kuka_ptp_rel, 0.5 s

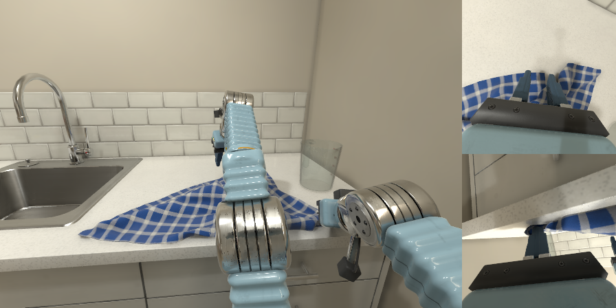R joints -63 55 38 48 -46 52 19, 244 472 931, 22 79 -58, -96 27 0, 0. L joints 36 -7 -45 51 -18 81 -165, 13 729 988, -13 55 -83, 97 23 0, 34. Torso joints 254. Camera -21 95 1204, 9 95 -29, 100 -9 0

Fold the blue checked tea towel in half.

R: PTP_REL {A1 0.05, A2 -0.10, A3 0.00, A4 0.17, A5 -0.01, A6 -0.08, A7 0.07}
R: GRIP(0.1)
L: PTP_REL {A1 2.69, A2 7.18, A3 -10.65, A4 1.00, A5 15.14, A6 0.17, A7 -6.05}
L: GRIP(37.7)
